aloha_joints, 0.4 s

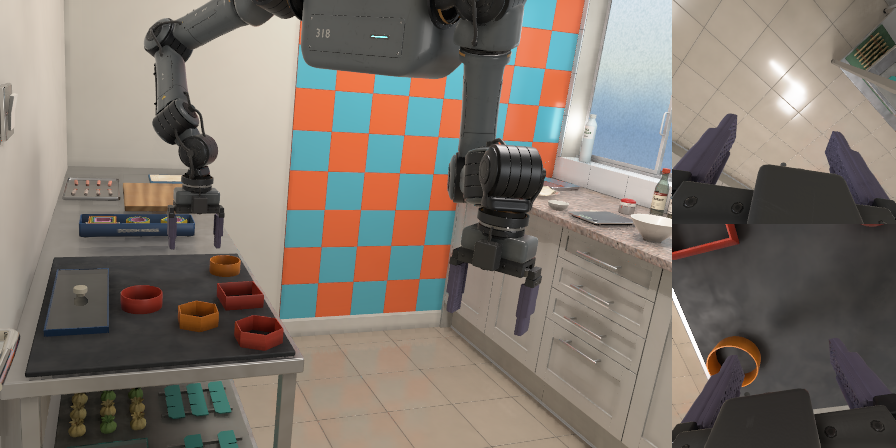R joints 14 70 -71 121 -46 -43 59, 192 -312 95, 1 0 -100, 86 -51 1, 91. L joints -16 -4 29 123 14 -107 -43, 274 420 190, 0 0 -100, 0 -100 0, 94. Torso joints 666. Base. Camera 1080 726 524, -78 -57 -26, -61 79 9
[-0.279, -0.077, 0.511, 2.140, 0.242, -1.867, -0.744, 1.00, 0.249, 1.222, -1.233, 2.113, -0.810, -0.758, 1.024, 0.96, 0.666, 0.000, 0.000, 0.000]

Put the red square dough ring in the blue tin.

[-0.278, -0.076, 0.512, 2.141, 0.242, -1.870, -0.745, 1.00, 0.330, 0.923, -1.249, 2.074, -1.110, -0.928, 1.311, 0.96, 0.666, 0.000, 0.000, 0.000]
